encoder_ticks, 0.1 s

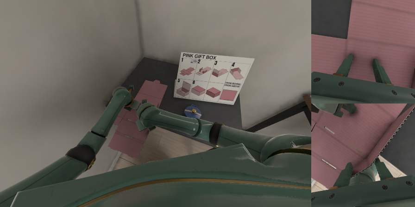R joints 30 13 -64 111 66 -129 98, 339 -16 915, 23 4 -97, 30 -95 3, 56. L joints 30 2 -34 78 47 -97 28, 501 52 867, 26 -18 -95, -57 -82 0, 50. Torso joints 435. Base. Camera 106 -13 1461, 56 -11 -82, -19 -98 0
2391,2194,1319,3312,2800,579,3159,56,2387,2076,1661,2937,2579,942,2362,50,435,0,0,2048

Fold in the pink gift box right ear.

2402,2185,1314,3295,2800,588,3131,55,2385,2076,1657,2926,2575,951,2358,50,435,0,0,2048
